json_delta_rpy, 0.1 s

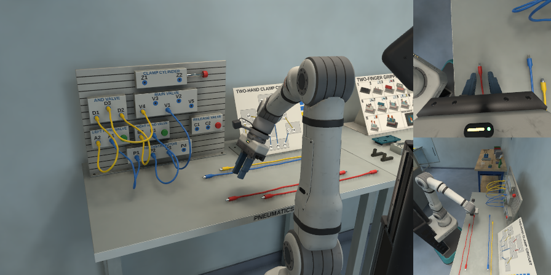R 280 -299 95, 37 26 -89, 58 -81 1, 27. Base. Camera 149 679 606, 22 -90 -37, -97 -24 0

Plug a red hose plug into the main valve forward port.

{"arm": {"position": {"x": -1.2, "y": 1.1, "z": -1.4}, "rotation": {"roll": -0.2, "pitch": -0.1, "yaw": 0.7}}}
